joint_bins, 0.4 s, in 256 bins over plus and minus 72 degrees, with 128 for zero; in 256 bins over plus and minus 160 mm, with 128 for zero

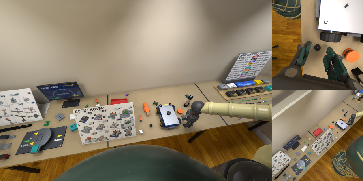R joints 87 84 51 119 67 55 145, 457 -499 829, 0 0 -100, 98 -22 0, 50. Torso joints 827. Base. Camera 128 -15 1674, 66 -12 -74, -18 -98 0

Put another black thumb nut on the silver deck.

121 126 132 125 126 125 129 80 128 128 128 128
